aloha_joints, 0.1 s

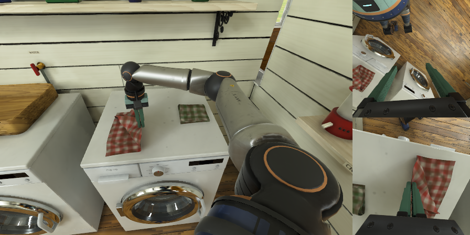R joints 87 53 -86 78 88 -91 65, 511 -350 929, 1 0 -100, 63 78 1, 2. L joints 133 38 -96 97 127 -105 63, 368 162 1182, 0 0 -100, 0 100 0, 80. Torso joints 331. Camera 94 -66 1362, 49 -60 -63, -78 -63 0
[2.325, 0.659, -1.681, 1.700, 2.218, -1.837, 1.099, 1.00, 1.522, 0.923, -1.495, 1.368, 1.534, -1.592, 1.127, 0.03, 0.331]

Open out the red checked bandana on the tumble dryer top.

[2.325, 0.659, -1.681, 1.701, 2.217, -1.838, 1.099, 1.00, 1.495, 1.028, -1.480, 1.451, 1.535, -1.584, 1.358, 0.00, 0.331]
